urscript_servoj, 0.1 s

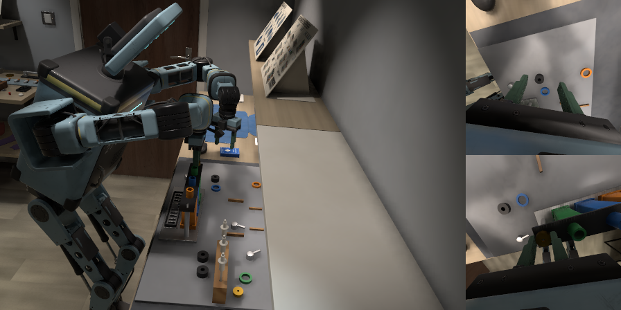R joints 129 -4 -103 98 -77 74 91, 363 97 155, 1 0 -100, 14 -99 0, 29. L joints 123 59 -99 120 94 -86 -45, 430 273 161, 0 0 -100, 97 -26 0, 60. Torso joints 429. Base. Camera 692 -1065 831, -15 87 -47, 97 21 8
servoj([2.2582, -0.0648, -1.7995, 1.7188, -1.3416, 1.2982, 1.5853]) # right
rq_move(189) # right
servoj([2.1528, 1.0383, -1.7336, 2.0898, 1.6324, -1.5072, -0.7896]) # left
rq_move(116) # left
set_torso([0.429])
set_base([0.000, 0.000, 0.0000])

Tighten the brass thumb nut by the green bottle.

servoj([2.2718, -0.0689, -1.8115, 1.7178, -1.3279, 1.2850, 1.8083]) # right
rq_move(255) # right
